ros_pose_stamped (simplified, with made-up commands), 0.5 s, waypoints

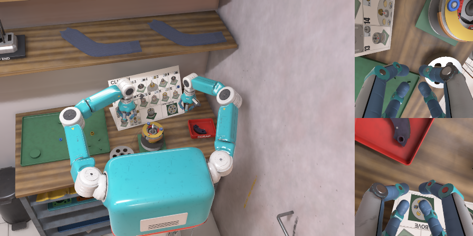R 576 -269 127, 0 1 -100, 34 94 1, 24, tips 0 -19 123, 19 0 123, 0 19 123, -19 0 123. L 492 78 203, 0 0 -100, -37 -93 0, 24, tips 0 19 123, 18 0 123, 0 -19 123, -18 0 123. Base. Camera -672 176 1555, 63 -20 -75, -21 -97 9
right_pose: {position: {x: 0.5758, y: -0.2689, z: 0.1274}, orientation: {x: -0.174, y: -0.985, z: -0.005, w: 0.002}}
right_gripper: {position: 0.0245}
right_thumb: {thumb_x: 0.0000, thumb_y: -0.0186, thumb_z: 0.1230}
right_index: {index_x: 0.0186, index_y: 0.0000, index_z: 0.1229}
right_middle: {middle_x: 0.0000, middle_y: 0.0192, middle_z: 0.1233}
right_ring: {ring_x: -0.0188, ring_y: 0.0000, ring_z: 0.1230}
left_pose: {position: {x: 0.4924, y: 0.0783, z: 0.2028}, orientation: {x: 0.982, y: -0.190, z: -0.001, w: 0.002}}
left_gripper: {position: 0.0240}
left_thumb: {thumb_x: 0.0000, thumb_y: 0.0188, thumb_z: 0.1229}
left_index: {index_x: 0.0185, index_y: 0.0000, index_z: 0.1230}
left_middle: {middle_x: 0.0000, middle_y: -0.0186, middle_z: 0.1228}
left_ring: {ring_x: -0.0185, ring_y: 0.0000, ring_z: 0.1230}
base: {forward: 0.0000, left: 0.0000, turn_left: 0.000}

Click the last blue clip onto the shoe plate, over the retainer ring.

right_pose: {position: {x: 0.5758, y: -0.2690, z: 0.1274}, orientation: {x: -0.173, y: -0.985, z: -0.005, w: 0.002}}
right_gripper: {position: 0.0246}
right_thumb: {thumb_x: 0.0000, thumb_y: -0.0185, thumb_z: 0.1229}
right_index: {index_x: 0.0179, index_y: 0.0000, index_z: 0.1229}
right_middle: {middle_x: 0.0000, middle_y: 0.0189, middle_z: 0.1232}
right_ring: {ring_x: -0.0187, ring_y: 0.0000, ring_z: 0.1230}
left_pose: {position: {x: 0.5192, y: 0.2638, z: 0.1409}, orientation: {x: 0.984, y: -0.177, z: -0.002, w: 0.000}}
left_thumb: {thumb_x: 0.0000, thumb_y: 0.0182, thumb_z: 0.1230}
left_index: {index_x: 0.0188, index_y: 0.0000, index_z: 0.1231}
left_middle: {middle_x: 0.0000, middle_y: -0.0185, middle_z: 0.1224}
left_ring: {ring_x: -0.0188, ring_y: 0.0000, ring_z: 0.1231}
base: {forward: -0.0001, left: 0.0000, turn_left: 0.000}
